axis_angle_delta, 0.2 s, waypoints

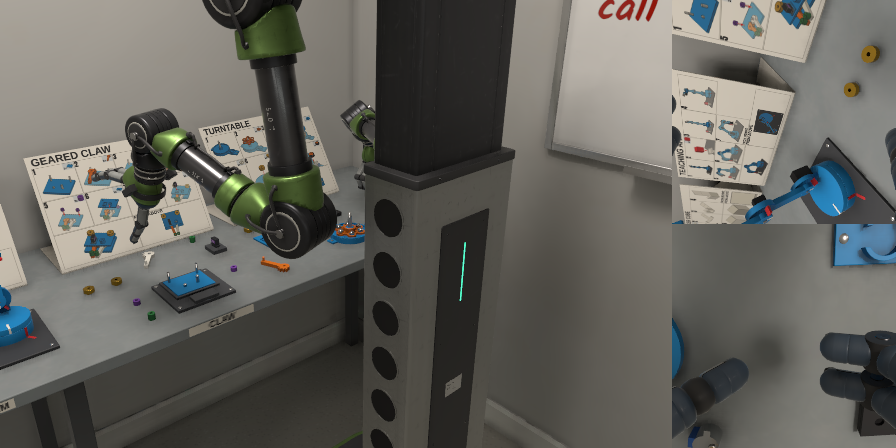R 479 -431 79, -8 4 -100, -4 100 4, 40, tips 0 -29 130, 12 28 131, -12 28 131. L 464 341 232, 80 21 -56, -54 -14 -83, 126, tips 0 75 145, 12 -74 147, -12 -74 147. Base. Camera -733 751 692, 70 -59 -39, -65 -76 -1

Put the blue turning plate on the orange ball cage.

right position: 0.4 -7.5 0.4; rotation: -0.15 -0.36 0.92 6.8; gripper: 4.0; thumb: 0.0 0.0 0.0; index: 0.0 -0.1 0.0; middle: 0.0 0.0 0.0
left position: 0.0 0.0 0.0; rotation: -0.79 0.51 -0.33 0.5
base: 0.1 0.0 0.0
